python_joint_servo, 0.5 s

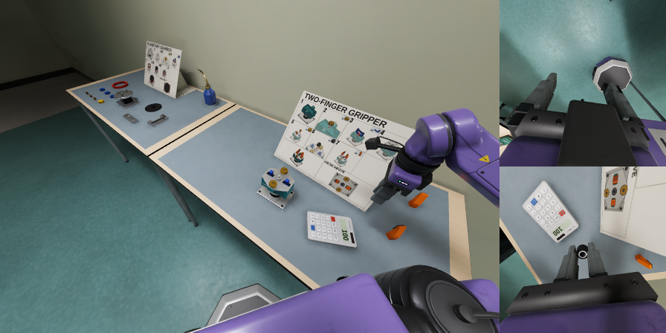R joints 92 116 110 134 54 136 -68, 275 -434 963, -1 0 -100, 60 -80 0, 21. L joints 163 81 47 97 -2 -164 89, 399 481 1075, 0 0 -100, 0 -100 0, 94. Torso joints 647. Base. Head -15 48. Camera 126 -20 1361, 65 -17 -74, -26 -97 0
right.servo_j([1.612, 2.022, 1.926, 2.345, 0.943, 2.380, -1.182])
right.gripper.move(0.021)
left.servo_j([2.837, 1.415, 0.828, 1.688, -0.042, -2.858, 1.556])
left.gripper.move(0.094)
torso.move(0.647)
base.move(0.000, 0.000, 0.000)
head.move(-0.262, 0.838)

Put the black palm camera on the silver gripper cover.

right.servo_j([1.656, 1.547, 1.854, 2.262, 0.946, 2.346, -0.767])
right.gripper.move(0.000)
left.servo_j([2.838, 1.416, 0.827, 1.687, -0.041, -2.859, 1.556])
